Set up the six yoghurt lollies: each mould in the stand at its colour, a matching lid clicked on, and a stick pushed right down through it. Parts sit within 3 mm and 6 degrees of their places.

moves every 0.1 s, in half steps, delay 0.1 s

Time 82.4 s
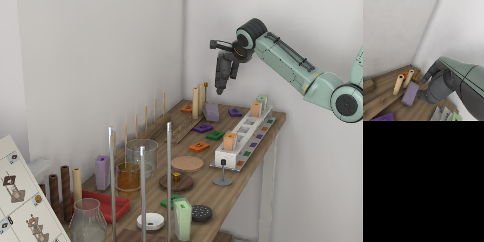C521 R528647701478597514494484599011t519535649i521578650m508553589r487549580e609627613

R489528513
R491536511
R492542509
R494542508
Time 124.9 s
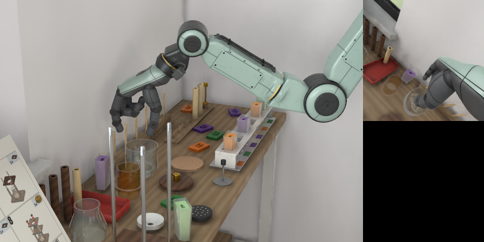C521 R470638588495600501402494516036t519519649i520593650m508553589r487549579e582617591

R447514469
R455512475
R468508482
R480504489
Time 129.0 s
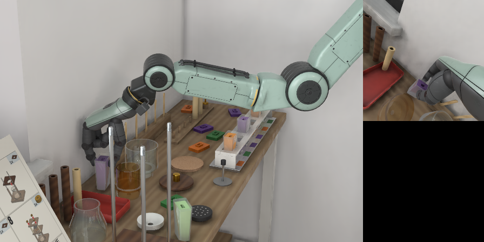C521 R452656581494600501402494517011t520534649i521576650m508552581r487549572e571610588

R500498500
R500488500m500500497r500501497
R502476499
R502462499m500501498r500501498
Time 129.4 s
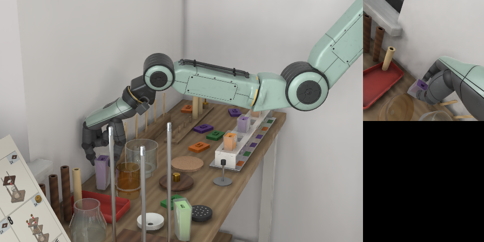C521 R452655581494600501402494517011t520534649i521576650m508552578r487550570e571610588

R502448499
R502434499
R504428499
R504434499
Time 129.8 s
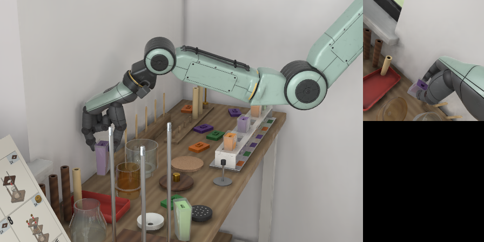C521 R453644581494600501402494517012t520534649i521576650m508553576r487551568e570609588

R504444501
R508456506
R511464509
R518474513
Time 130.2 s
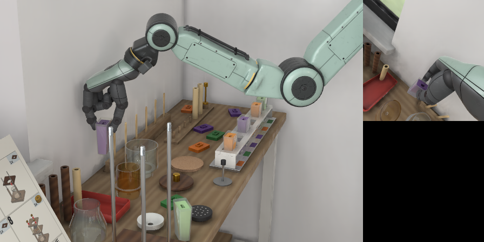C521 R454631582494600501402494517012t520534649i521576650m508553576r487551568e568607588

R524480518
R532488526500502500500
R540496532500504500500
R549498540
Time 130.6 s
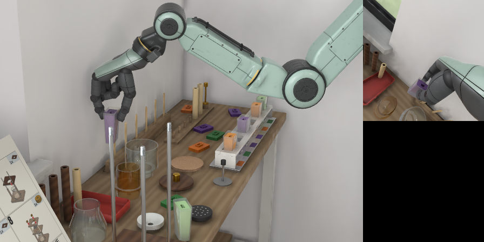C521 R460627587494600501402494518012t520534649i521576650m508553576r487551568e572611590

R555500545501502498500
R558500550501504498500
R561500551499504498500
R561500551500504500500
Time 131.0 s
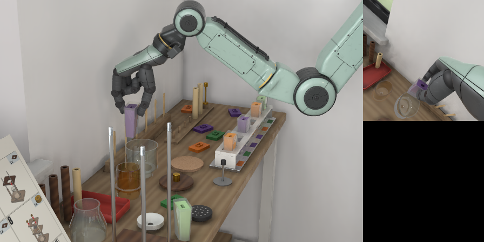C521 R473627597494600501402494521012t520534649i521576650m508553576r487551568e581617594

R559500554
R559500554499504498500
R561500551499504498500
R561500551501504498500
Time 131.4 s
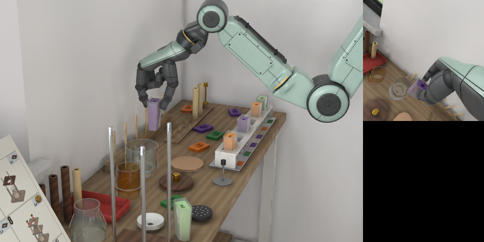C521 R486627609493600501403493524012t520534649i521576650m508553576r487551568e591622598

R561500551501504498500
R562500551
R563500553499504498500
R561500551
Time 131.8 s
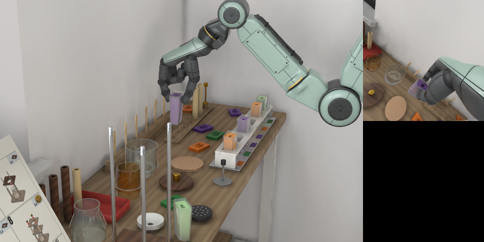C521 R498627619494600502404493526012t520534649i521576650m508553576r487551568e598625601

R561500551499504498500
R561498551502504499500
R562498551502504499500
R561500551499504498500
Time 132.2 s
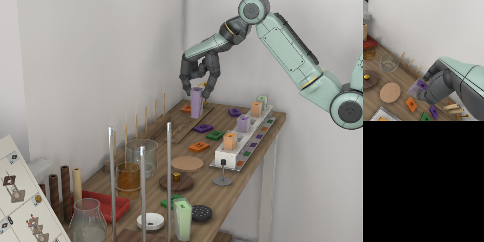C521 R512627630494600502404493528012t520534649i521576650m508553576r487551568e607627603

R558502550499504498500
R558500550
R561500551501504498500
R561500551
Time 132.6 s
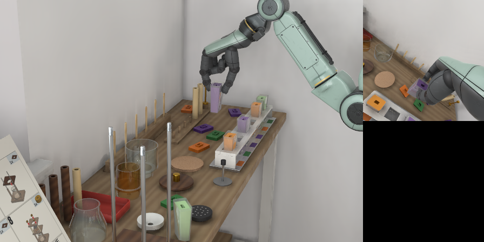C521 R527627643494600502405494531012t520534649i521576650m508553576r487551568e615629605

R559500552500504500500
R558500550
R555500547499504498500
R549502540
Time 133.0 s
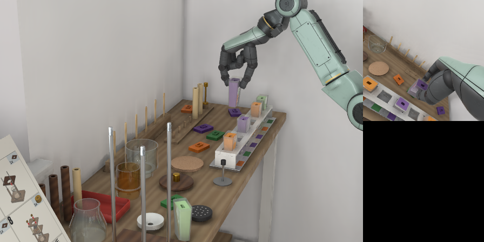C521 R540627655493600502406493534012t520534649i521576650m508553576r487551568e620630606

R539504535501504498500
R531510527
R522516519
R517524514
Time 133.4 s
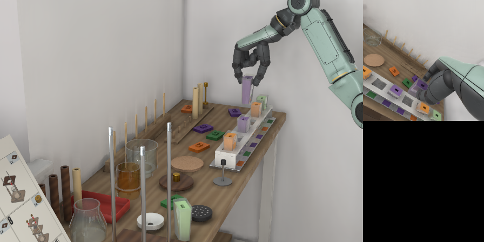C521 R548628661494600502407494536012t520534649i521576650m508553576r487551568e622630606

R511532509
R506540505
R501542504
R501536502
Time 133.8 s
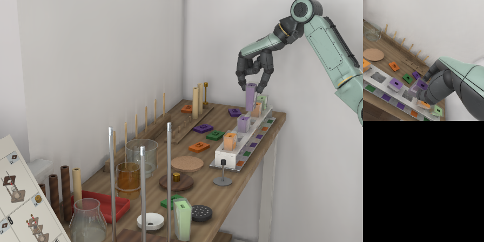C521 R550637664495600502407494536012t520534649i521576650m508553576r487551568e627631602

R500524500
R499510498
hold
R500500500
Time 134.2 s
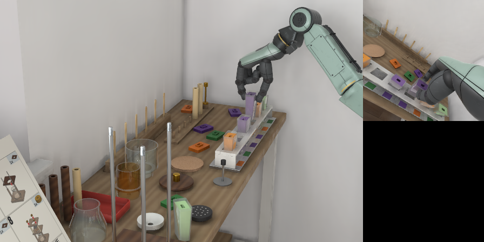C521 R550641664495600502407494536012t520534649i521576650m508553576r487551568e628631600

hold
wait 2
R502502499
R502506499
R500508500
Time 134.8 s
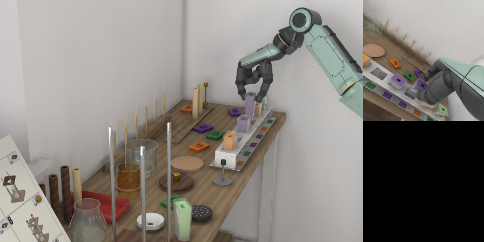C521 R550641664495600502407494536012t520534649i521576650m508553576r487551568e628631600

R499510498
R499510498
R500510500
R502510499
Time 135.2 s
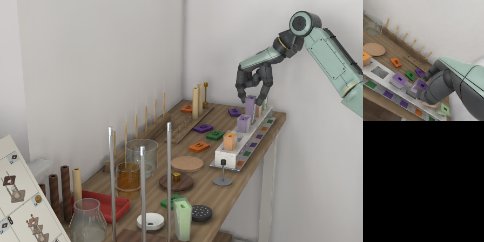C521 R550644664495600502407494536012t520534649i521576650m508553576r487551568e629631599

R502510499i501493499m500501500r500501499
R500510500
R500510500
R502510499
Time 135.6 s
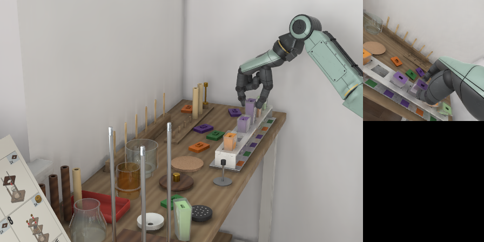C521 R550646664495600502407494536012t520534649i521576651m508554576r487552567e630631598

R500510500
R500510500
R500510500
R500510500
